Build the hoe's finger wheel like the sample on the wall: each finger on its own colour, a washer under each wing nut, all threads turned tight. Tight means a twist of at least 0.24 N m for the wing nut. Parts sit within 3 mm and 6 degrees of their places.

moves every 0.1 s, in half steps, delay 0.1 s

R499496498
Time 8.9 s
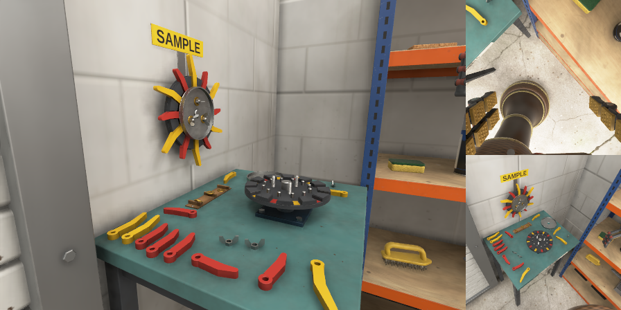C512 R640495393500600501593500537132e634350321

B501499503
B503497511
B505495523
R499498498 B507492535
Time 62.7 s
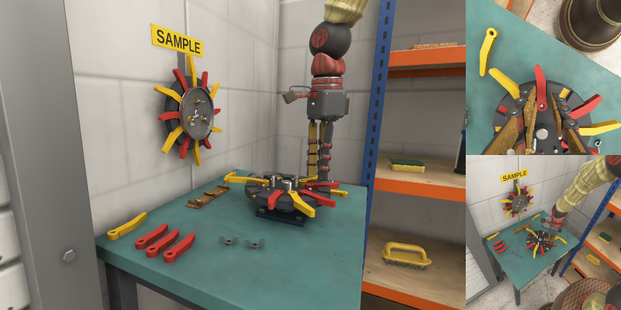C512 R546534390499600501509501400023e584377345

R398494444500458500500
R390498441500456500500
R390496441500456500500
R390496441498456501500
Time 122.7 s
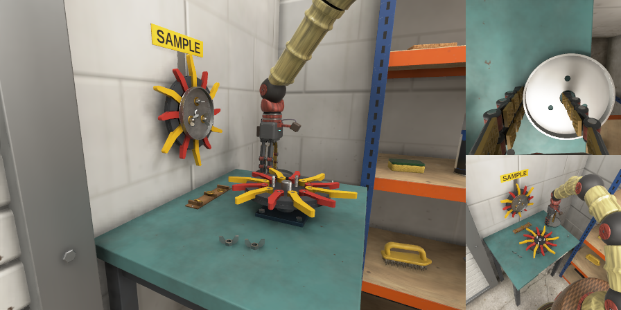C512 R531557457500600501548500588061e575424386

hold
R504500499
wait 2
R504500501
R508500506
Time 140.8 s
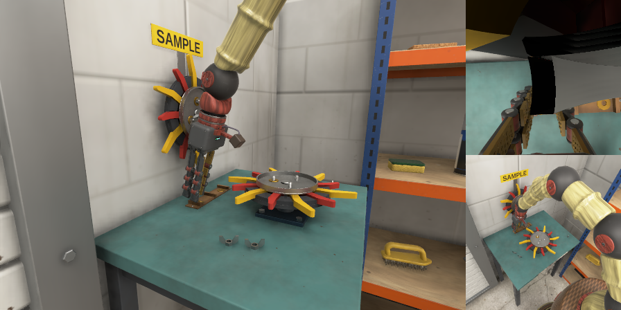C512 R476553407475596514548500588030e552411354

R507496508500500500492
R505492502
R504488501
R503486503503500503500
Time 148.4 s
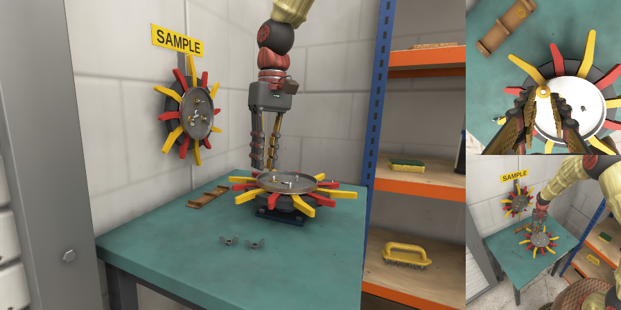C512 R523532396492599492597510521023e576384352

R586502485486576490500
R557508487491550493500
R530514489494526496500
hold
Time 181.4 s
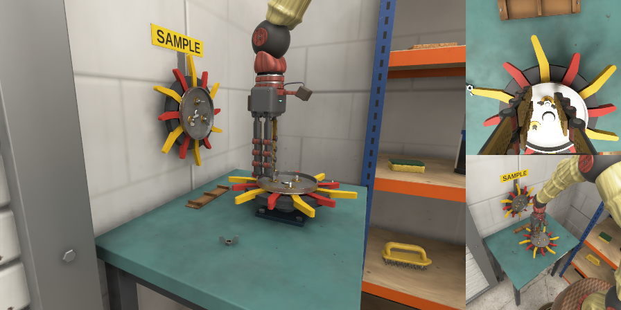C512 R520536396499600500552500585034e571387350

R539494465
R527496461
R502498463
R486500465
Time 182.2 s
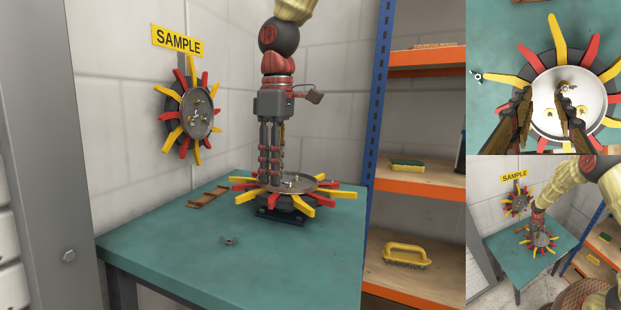C512 R520536386500600501552499585035e570384344

R504476535
R501490563
R496508556
R500522525
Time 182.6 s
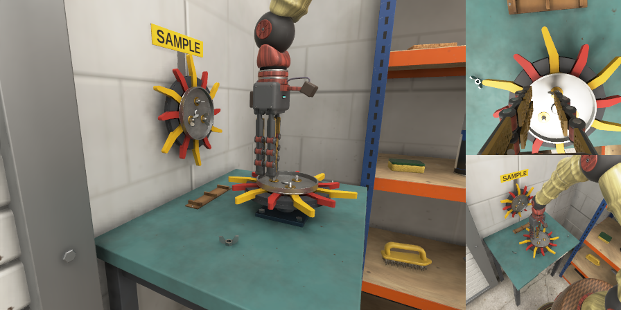C512 R519533394499600501552500585034e571386349

R517516494
R536500477
R539496465
R525496462
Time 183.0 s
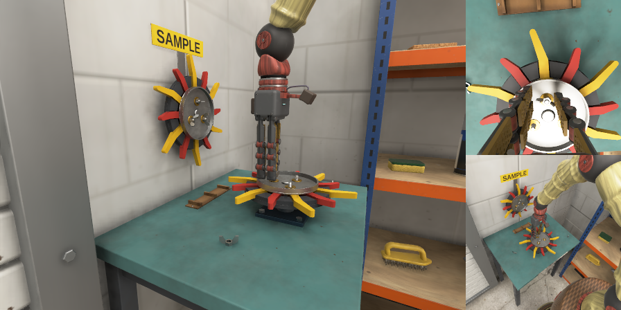C512 R524536392499600501552500585035e573385348

R504498463
R486498465
R472498474
R466496487
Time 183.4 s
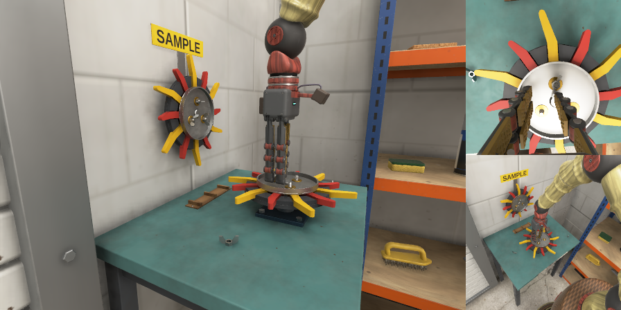C512 R523536386499600501552499585035e572384345

R480486496
R498476505
R504478535
R499490564
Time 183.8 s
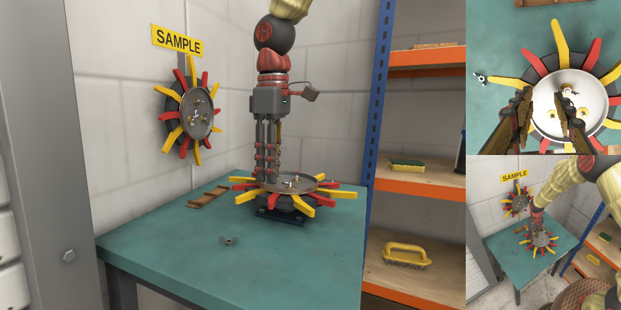C512 R520533387499600501552500585034e572383345

R496508556
R498520526
R501514504
hold
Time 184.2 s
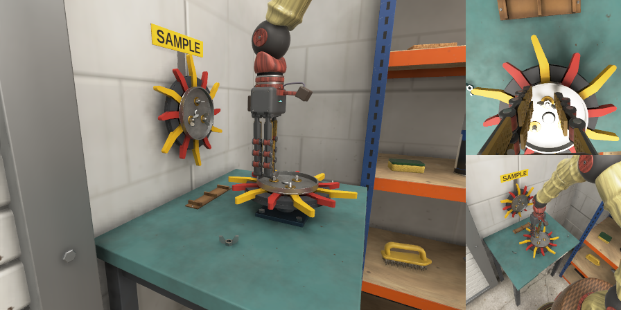C512 R519536396499600500552500585034e570388350

hold
hold
R519498487
R536498477
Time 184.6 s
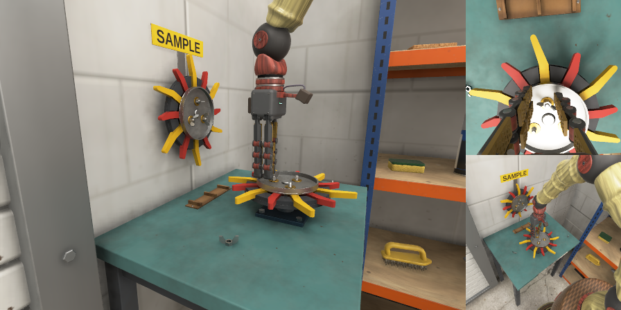C512 R519536396499600501552500585034e571387349

R538496468
R525496462
R501496461
R484498465
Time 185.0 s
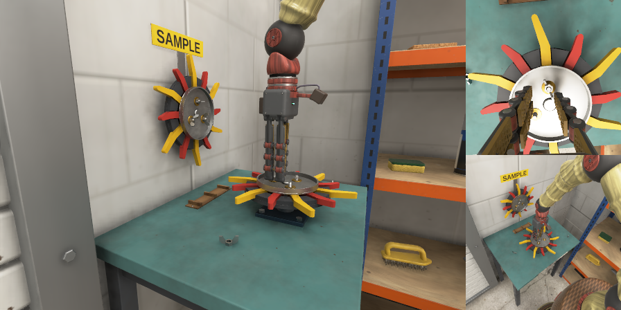C512 R525536389499600501552500585035e573384346

R471498476
R466496488
R480486498
R498478507
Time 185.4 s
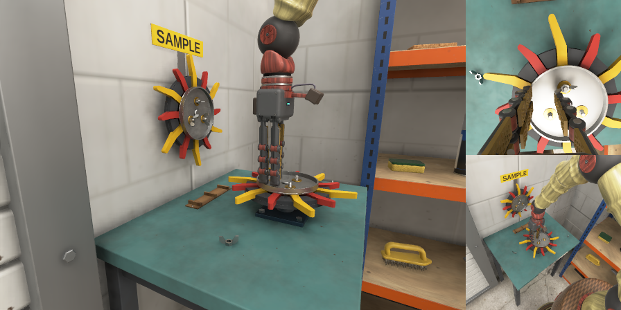C512 R519536386500600501552499585034e570384344

R502478537
R499490564
R496508554
R502520523
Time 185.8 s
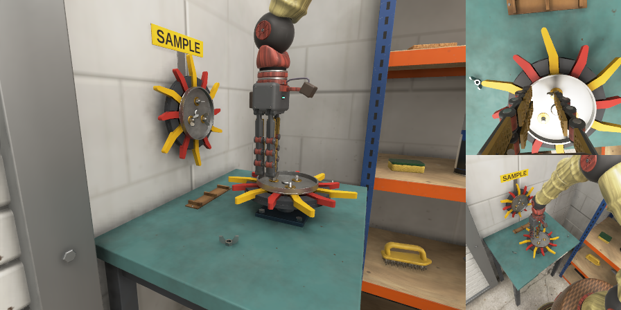C512 R519533395499600501552500585034e571386349

R521514493
R538500474
R540496463
R525496462
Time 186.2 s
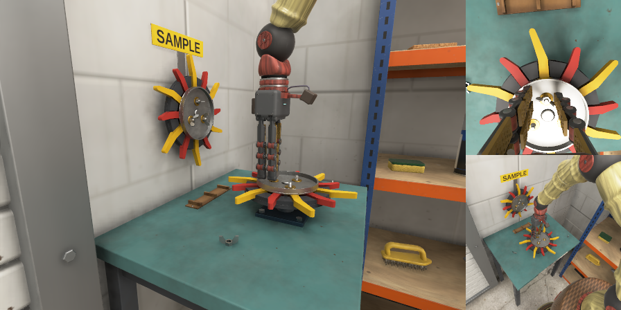C512 R523536393499600501552500585034e573385348

R502498463
R482498466
R471498476
R466496488
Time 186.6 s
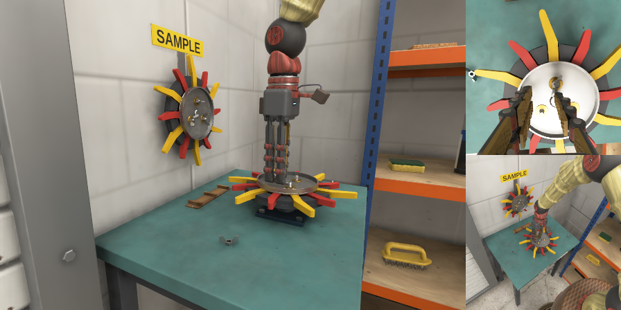C512 R523536386499600501552499585035e571384345

R480486496
R498478505
R502480537
R499492564
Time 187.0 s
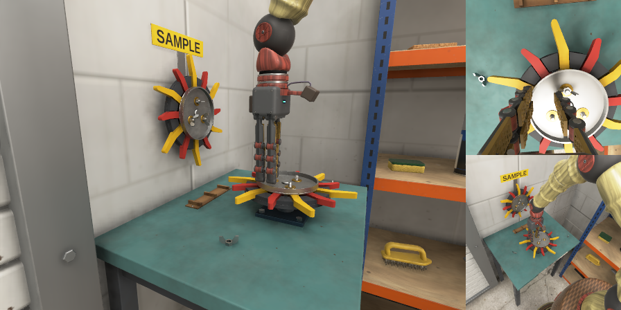C512 R520533389499600501552499585034e571384345

R496508554
R502518523
R521512493
R538498474
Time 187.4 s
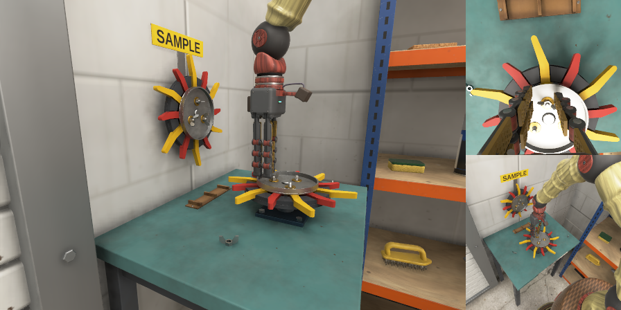C512 R520536396499600500552500585034e571387349

R540496463
R525496462
R502498463
R484498465
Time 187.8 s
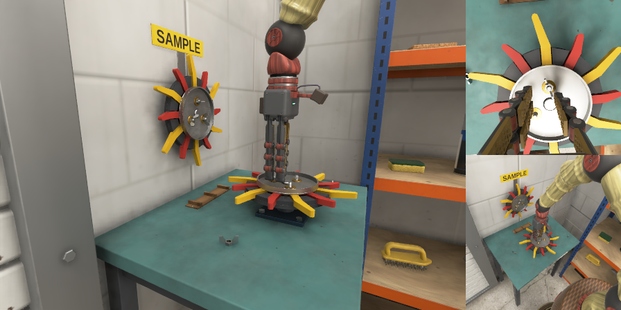C512 R525536389499600501552500585035e573384346

R471498476
R466496488
R480486496
R499480504
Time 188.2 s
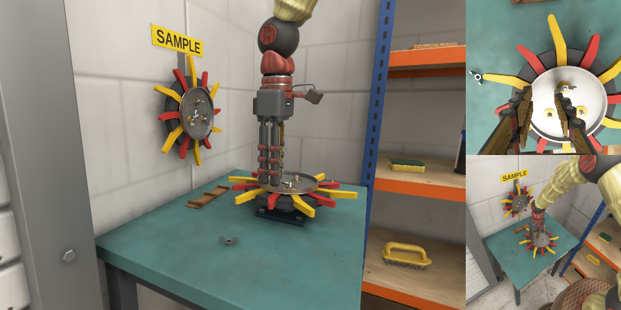C512 R520536386500600501552499585035e570384344

R502482537
R499492564
R496506554
R502516523
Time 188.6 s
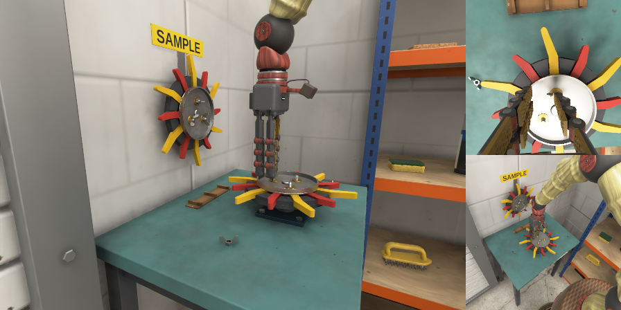C512 R519534395499600501552500585034e571386349

R521512493
R538500474
R538496463
R524496464
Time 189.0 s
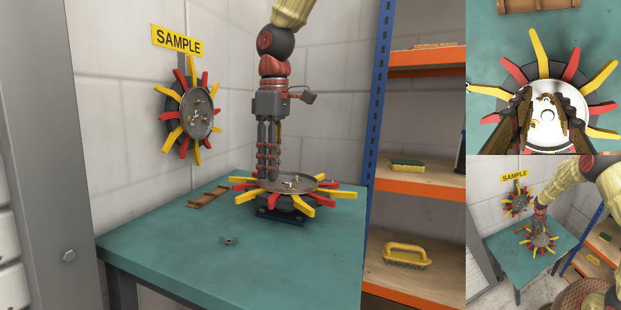C512 R523536393499600501552500585035e573385348

R506498492
R492498520499500498491
R489498529
R491498522
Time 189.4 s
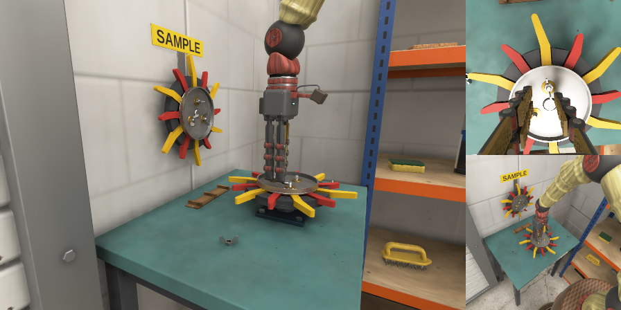C512 R524536393499600501552499585034e572386349

R497496510
hold
hold
hold
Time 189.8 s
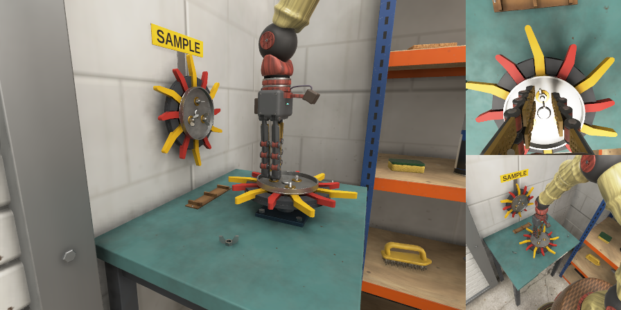C512 R523536396500600501552500585026e572386350

hold
hold
R501498497500490500500
R501500497500482500500
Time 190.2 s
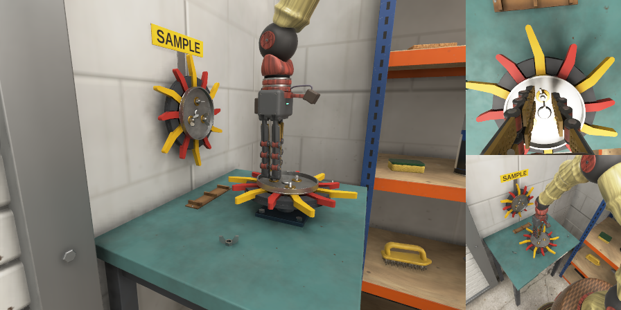C512 R523536396500600501551500586026e572386350

R502506499500478500500
R502508499500476500500
R502506499500484500500
R501502497501494502474
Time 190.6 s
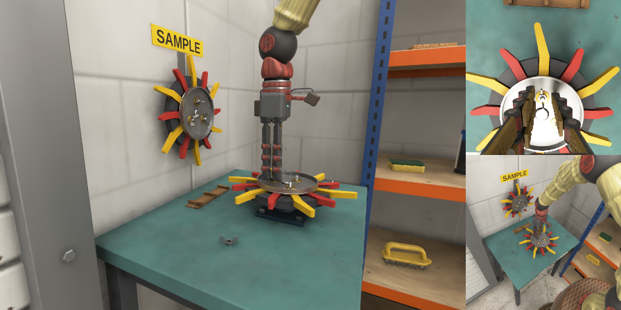C512 R523538396500600500537500593026e571388350

hold
hold
hold
hold
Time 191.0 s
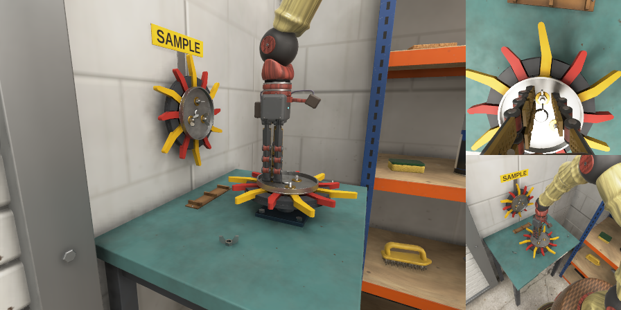C512 R523538396499600501536500593021e572388350

hold
hold
hold
hold
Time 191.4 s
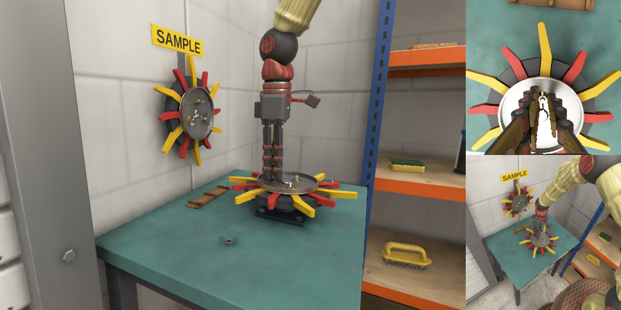C512 R523538396499600501536500593012e572388350

hold
R502498499500502500500
R502498499500514500500
R502498499500528500500
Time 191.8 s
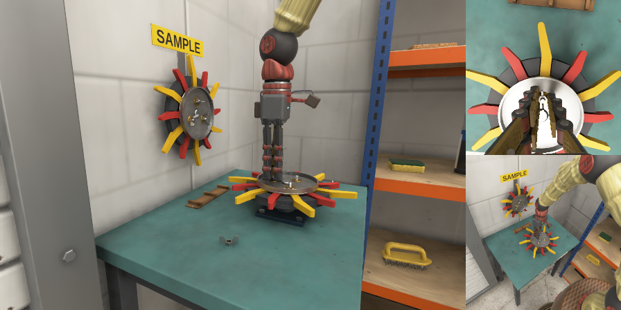C512 R523538396499600501537500593012e572388351

R502496499500544500500
R502496499500560500500
R501498497500574500500
R501498497500582500500
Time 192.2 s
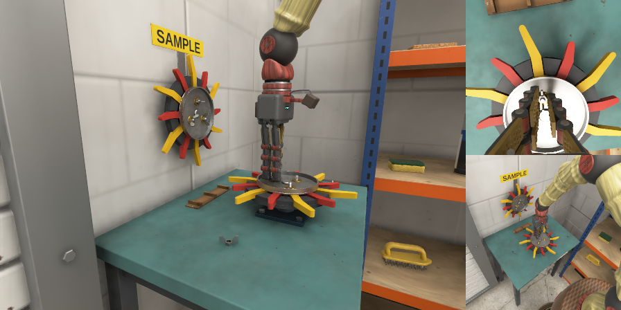C512 R523538396499600501568500573011e572388350

R501498497500586500500
R501498497500588500500
R501498497500588500500
R501498497500586500500
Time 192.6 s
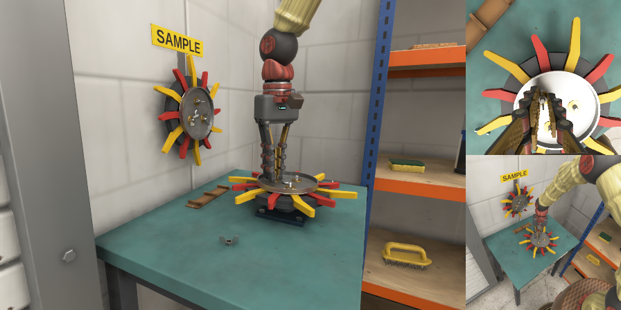C512 R523538396499600501598500518011e571388350

R501498497500574500500
R501498497500560500500
R501498497500552500500
R501498497500552500500
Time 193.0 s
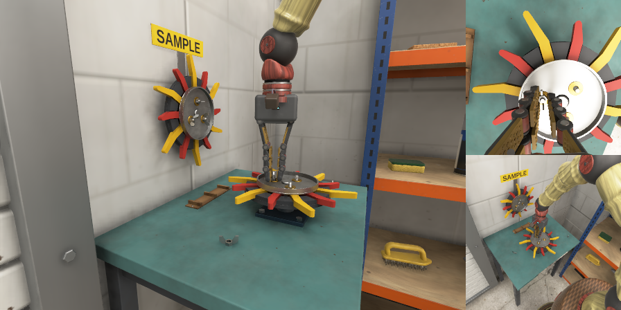C512 R523538395500600500595500468012e571388350

R501496497501552502500
R501496497501552502500
R501496497500552500500
R501496497500550500500
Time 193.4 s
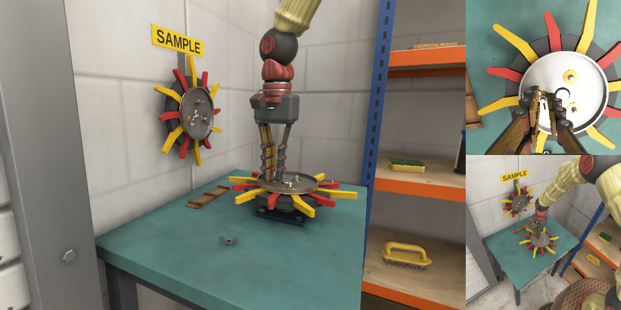C512 R523538395500600500576500435012e571388350

R501496497500534500500
R501496497503514501500
hold
hold
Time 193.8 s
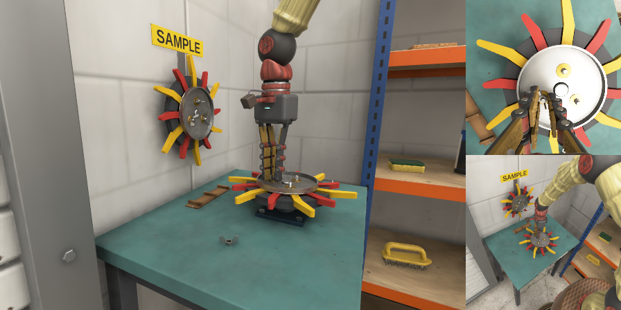C512 R523538395500600500563500423012e571388350

R502496499503502501511
hold
hold
hold
hold
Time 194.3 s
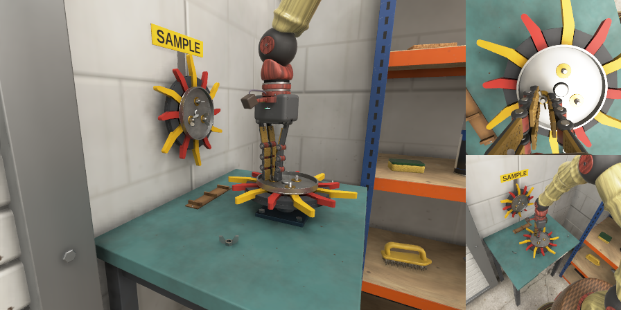C512 R523538395500600500563500422013e571388350

hold
hold
hold
R503496497
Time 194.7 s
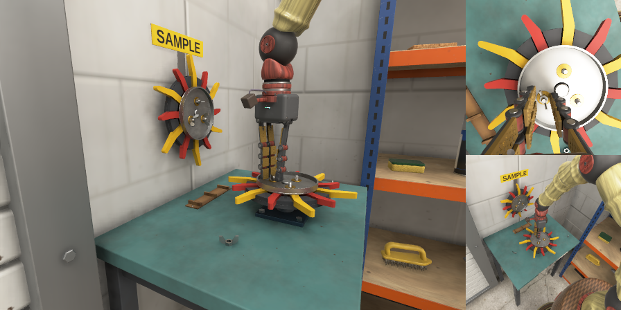C512 R523538396499600501563501422023e571387350

R503486497
R504472499
R511460507500496500500
R526458519500490500500
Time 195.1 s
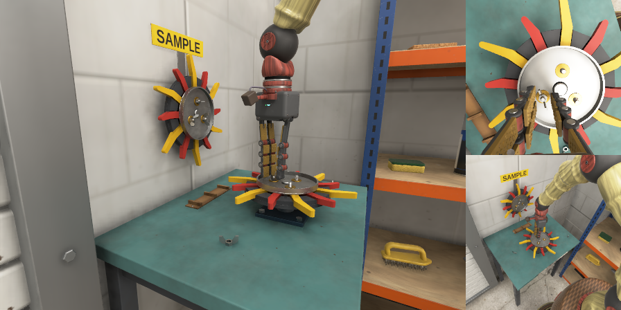C512 R524535395500600501563501422023e574385349

R552470539500480500500
R577488558500470500500
R593496571500464500500
R599500578500460500500
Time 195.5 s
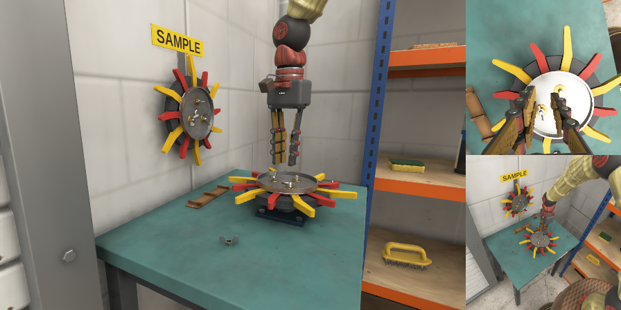C512 R539530407499600501577501437023e582382354

R602512579499460498500
R603530576501460497500
R603554576502458499500
R600572575502460499500
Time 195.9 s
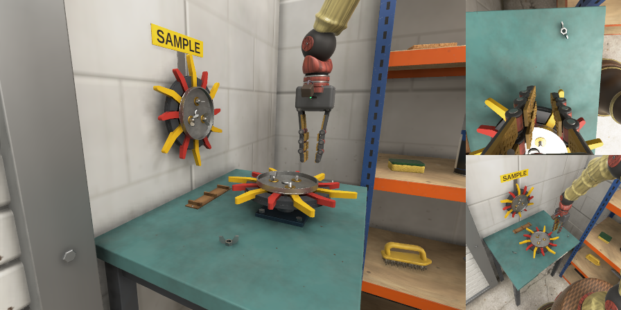C512 R557535422499600500591501459023e592387366

R591574568502464499500
R577566558502468499500
R551542537504478499500
R527520516504488499500
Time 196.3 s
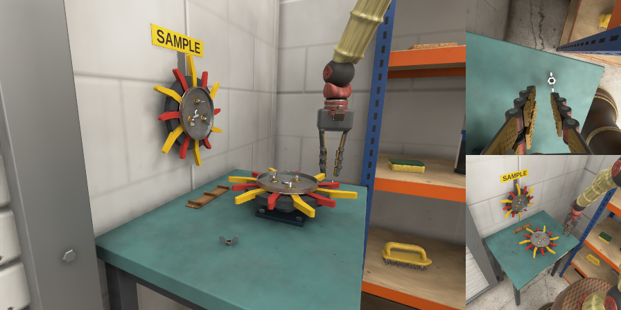C512 R577551438499600500599501484023e599398378

R510504503
hold
hold
R500502500
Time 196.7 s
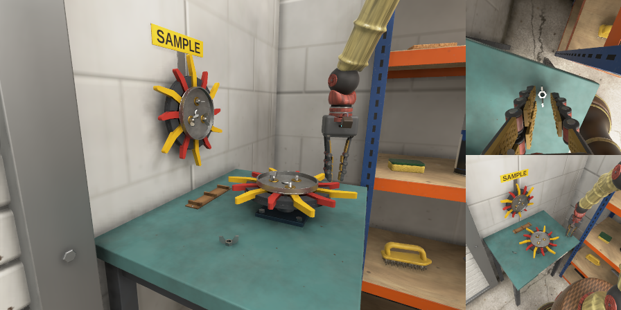C512 R578552438499600501599501486023e599399379

R499506498
R501516497
R501522497
R501520496
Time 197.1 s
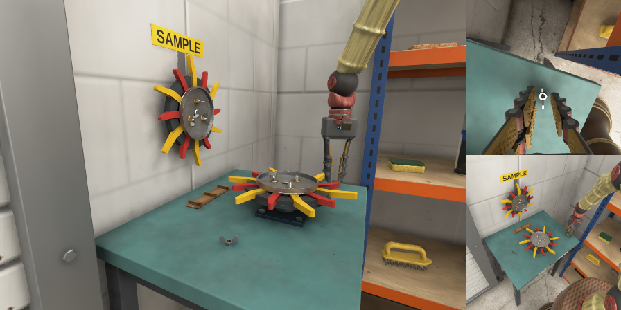C512 R578556438500600501599501486023e599402380

R499510498500500500477
hold
hold
hold
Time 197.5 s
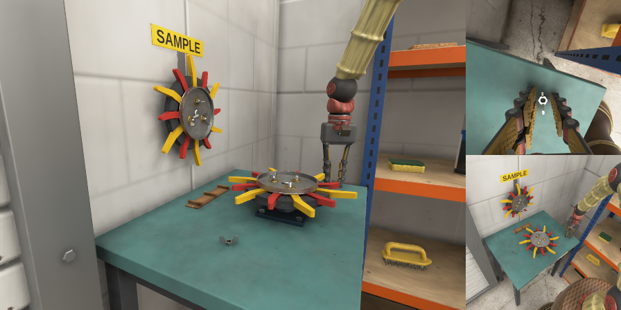C512 R578557438500600501599500486018e598403381

hold
hold
hold
hold
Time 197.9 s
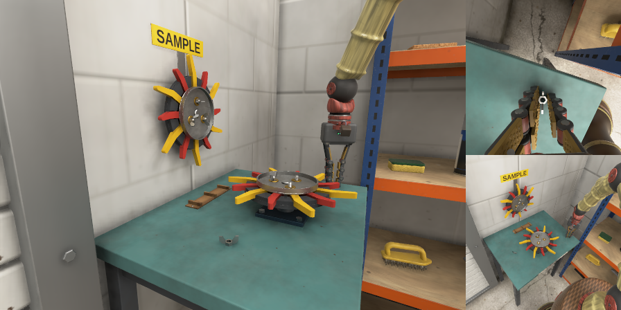C512 R578558438500600501599500486012e598403381

R501494496
R498486494500494500500
R494472489500484500500
R485444480500460500500
